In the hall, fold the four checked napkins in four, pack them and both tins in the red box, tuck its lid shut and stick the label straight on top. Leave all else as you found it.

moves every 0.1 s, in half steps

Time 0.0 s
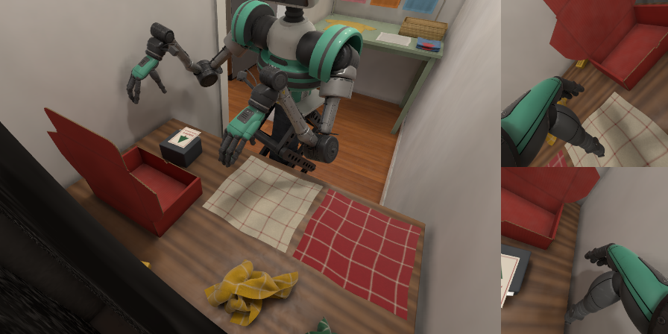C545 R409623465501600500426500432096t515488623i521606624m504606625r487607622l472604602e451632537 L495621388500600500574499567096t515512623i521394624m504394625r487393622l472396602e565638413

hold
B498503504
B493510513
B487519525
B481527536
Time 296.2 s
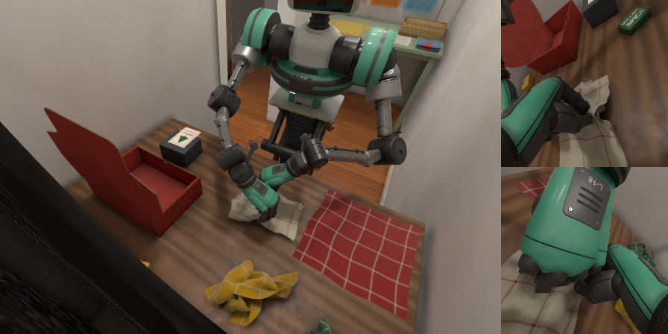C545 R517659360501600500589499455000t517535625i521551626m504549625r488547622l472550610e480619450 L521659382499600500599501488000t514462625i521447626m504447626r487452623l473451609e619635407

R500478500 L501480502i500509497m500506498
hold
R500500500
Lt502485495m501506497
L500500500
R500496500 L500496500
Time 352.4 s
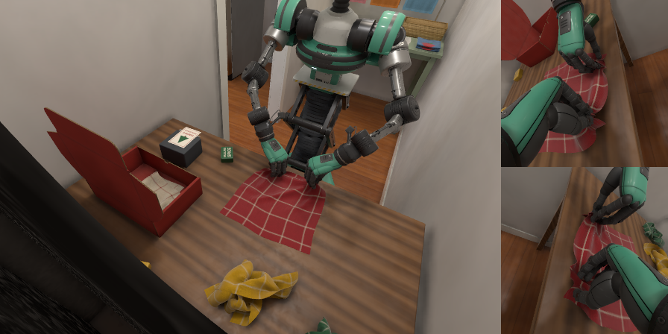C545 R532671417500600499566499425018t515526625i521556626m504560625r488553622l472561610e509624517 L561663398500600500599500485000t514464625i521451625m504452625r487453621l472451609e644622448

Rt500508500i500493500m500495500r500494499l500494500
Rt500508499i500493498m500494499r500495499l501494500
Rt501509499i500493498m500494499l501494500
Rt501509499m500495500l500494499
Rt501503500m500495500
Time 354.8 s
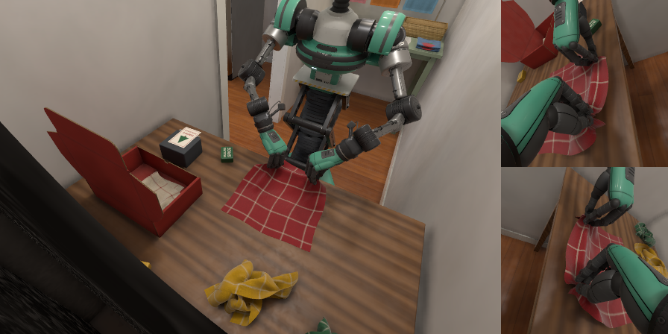C545 R530662418501600498563498422000t513535625i521549625m504551626r488547621l472549609e505622519 L561658399498600500599502487000t514464625i521451625m504452625r487453621l472451609e646622448

R493466505499508498500 L502482503501498502500
R493468505499506498500 L501482504501498502500
R495470503499506498500 L501484504
R497480502 L502490503
hold
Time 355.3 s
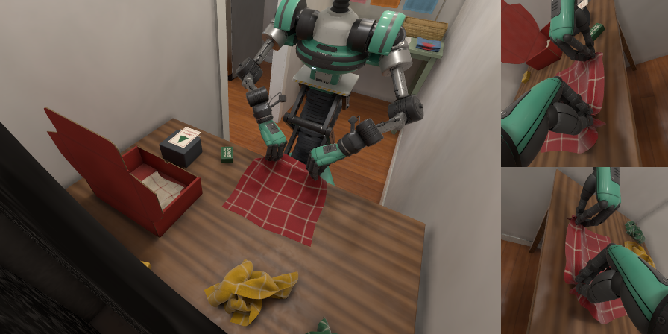C545 R529654419502600497558496419000t513535625i521549625m504551626r488547621l472549609e502621521 L561654400497600500599503488000t514464625i521451625m504452625r487453621l472451609e647621448

hold
L500500500
hold
R501492504500502500500 L501494504501498502500
R503476512 L503476512499496503500
R506460520499504498500 L508460519499496503500
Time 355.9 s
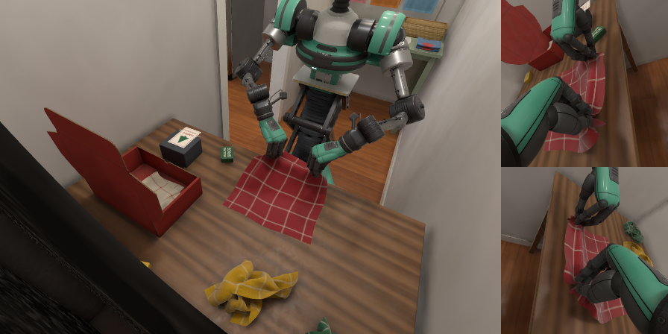C545 R529651421502600497557496418000t513535625i521549625m504551626r488547621l472549609e502621521 L561651401496600500599504490000t514464625i521451625m504452625r487453621l472451609e648621449

R507452524497504499500 L510452522499496503500
R507452524497506499500 L510452525501496502500e525488497
R507452524 L509452523501496502500
R507452524499504498500 L509452523501496502500
R509452523499504498500 L510452522501494502500
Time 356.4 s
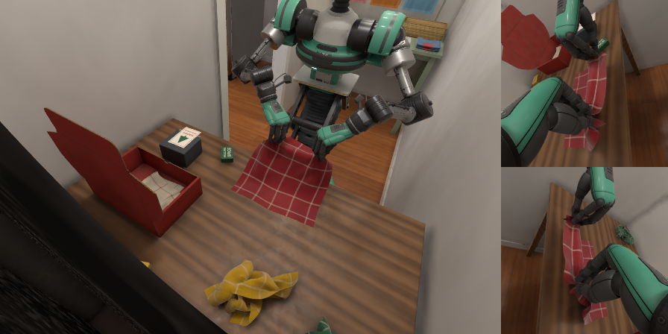C545 R531638427503600494553493416000t513535625i521549625m504552626r488547621l472549609e498621525 L564638408494600500600506494000t514464625i521451625m504452625r487453621l472451609e655619448

R508456526499506498500 L511454524499494503500
R512460531499504498500 L513460530501496504500
R515464536498504497500 L515464536
R518466536498504497500 L516466538502496503500
R519468538498504497500 L516466538501496504500
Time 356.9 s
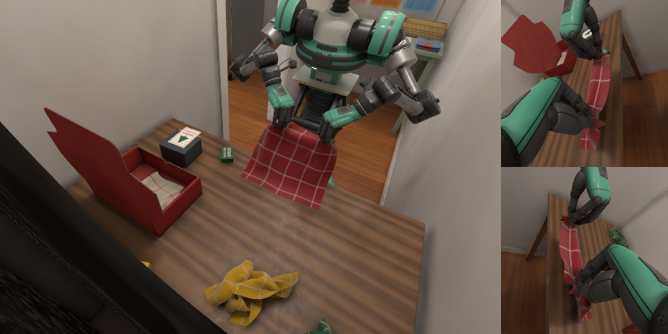C545 R535628435505600492549491414000t513536625i521549625m504552626r488547621l472549609e495621529 L567628416491600500600509498000t514464625i521451625m504452625r487453621l472451609e661618449

R516468538 L516468538501496504500
R516466538497502499500 L518466536
R516466538496504498500 L519466538501496502500
R516466538496504498500 L517466539501496504500
R516466538499504498500 L516468538501496504500
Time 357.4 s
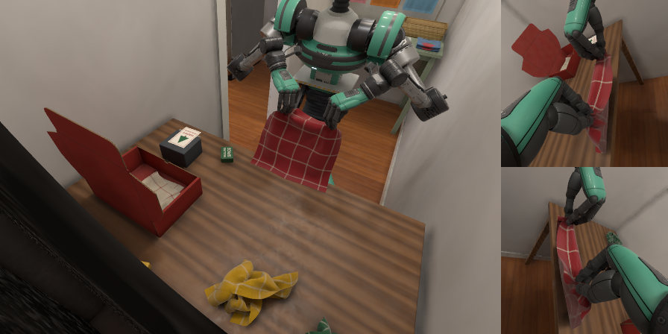C545 R539619445506599488547487412000t513535625i521549625m504552626r488547621l472549609e492622533 L572620426487599499599513502000t514464625i521451625m504452625r487453621l472451609e668616452

R515470533499502498500 L514472531
R508484519499502498500 L508484519501500502500
R502496506 L502494506
L500500500
hold
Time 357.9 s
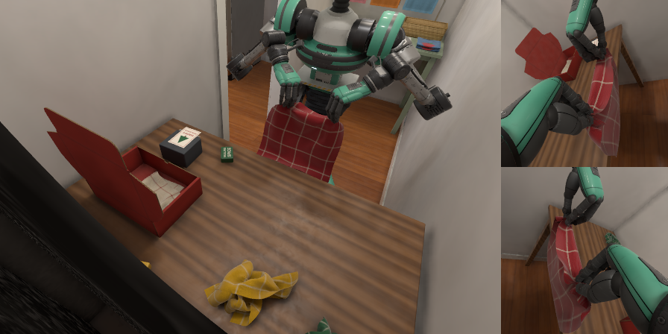C545 R540617449506599488545486412000t513535625i521549625m504552626r488547621l472549609e491621534 L573617429486599500599514502000t514464625i521451625m504452625r487453621l472451609e671615453

hold
hold
hold
hold
hold
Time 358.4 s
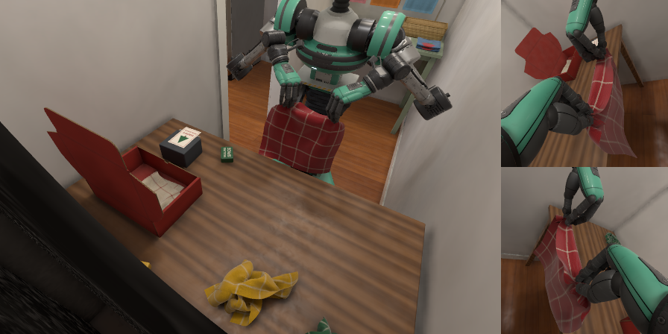C545 R540617449506599488545486412000t513535625i521549625m504552626r488547621l472549609e491621534 L573617429486599500599514502000t514464625i521451625m504452625r487453621l472451609e671615453

hold
hold
hold
hold
hold
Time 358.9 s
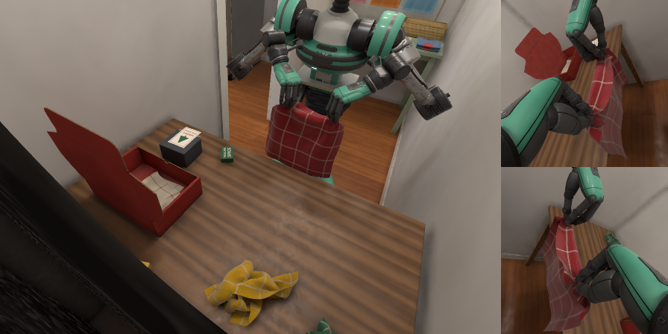C545 R540617449506599488545486412000t513535625i521549625m504552626r488547621l472549609e491621534 L573617429486599500599514502000t514464625i521451625m504452625r487453621l472451609e671615453

R500502500 L500502500
R498516494501496502500 L497516495501502497500
R495534489504494502500 L492532488499504496500
R493542486507494503500 L490542485500506493500
R493544486507494503500 L493544486500506493500
